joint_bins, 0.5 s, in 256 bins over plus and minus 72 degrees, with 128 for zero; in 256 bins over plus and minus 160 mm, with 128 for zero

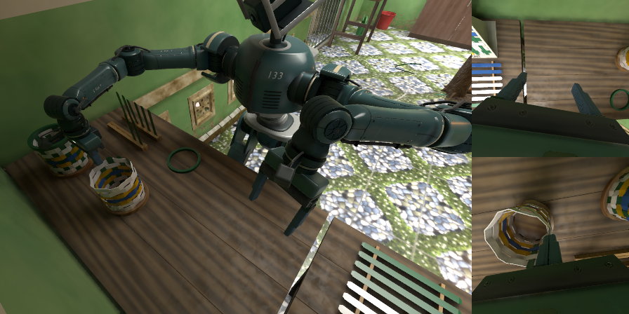R joints 95 41 -94 64 -86 91 21, 581 -313 169, 0 0 -100, 5 -100 0, 0. L joints 127 60 -106 106 -80 81 32, 487 268 325, 38 -10 -92, -25 -97 0, 90. Torso joints 356. Base. Camera 718 337 732, -56 -39 -74, -59 81 2

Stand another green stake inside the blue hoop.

128 128 128 128 128 128 128 35 128 128 128 128 128 128 128 208 128 128 128 128
